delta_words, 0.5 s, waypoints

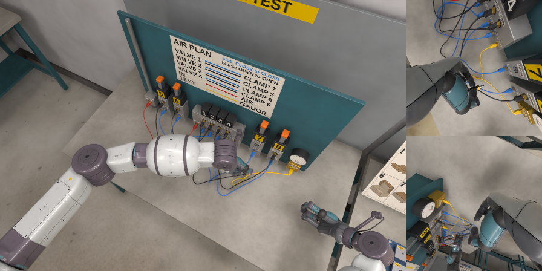R 338 974 221, -76 4 65, 3 100 -2, 8, tips 24 38 133, 26 78 135, 9 54 93. L 148 1012 362, 74 65 -15, 60 -75 -27, 0, tips 24 -44 133, 28 -70 136, 9 -56 79. Base. Camera 1949, -3 88 47, 100 3 0

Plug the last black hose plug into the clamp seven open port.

R left 1 up 1 tipaway 0 open 1t500500500i500501500m500500500 L right 26 down 6 away 66 tipaway 3 cw 2 tipright 3t501490495i501510494m500500500 B500500500
